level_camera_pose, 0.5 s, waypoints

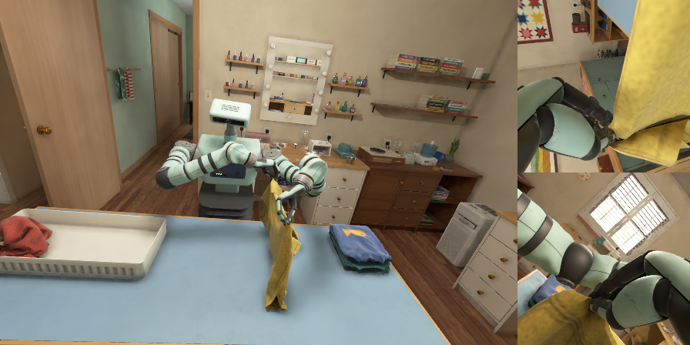R 110 408 874, 50 87 4, 86 -50 7, 0, tips 15 42 102, 19 49 107, 4 42 105. L 135 406 575, 11 70 -70, 98 4 19, 0, tips 12 -42 101, 19 -46 106, 2 -42 103. Base. Camera 1514, 5 41 91, 99 -11 0
R527602469550587504586450507000t500500500i500500500m500500500 L534602394511570430598504519000t500500500i500500500m500500500 B500500500

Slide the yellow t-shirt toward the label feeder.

R532602469550586504586450507000t504530478i496469482m500488492 L538602394511570430598504519000t506472481i496527484m502509494 B501482500
